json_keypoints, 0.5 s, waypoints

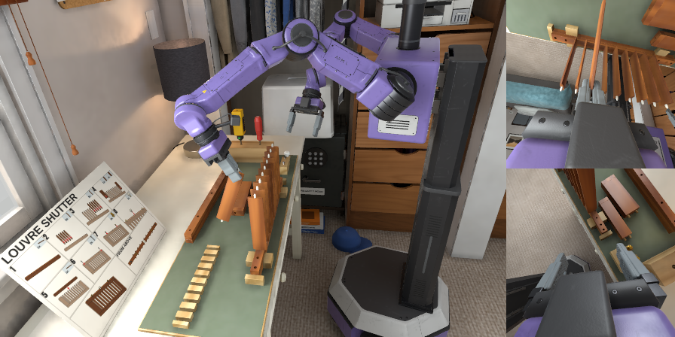R 371 78 201, 7 64 -77, 99 -12 -1, 94. L 424 502 251, -47 -10 -88, 23 -97 -1, 7. Base. Camera 5 1208 746, 40 -77 -50, -91 -41 -9
{"right": {"points": [362.6, 2.0, 293.5, 314.7, 85.2, 201.6, 427.8, 71.5, 201.0]}, "left": {"points": [480.6, 514.8, 356.3, 427.4, 489.2, 250.9, 421.1, 515.8, 251.2]}, "base": [0.0, 0.0, 0.000]}

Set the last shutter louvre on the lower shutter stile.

{"right": {"points": [362.4, 2.1, 293.5, 314.5, 85.2, 201.6, 427.6, 71.5, 200.9]}, "left": {"points": [551.8, 310.6, 330.4, 469.3, 281.6, 247.6, 464.8, 301.1, 247.7]}}
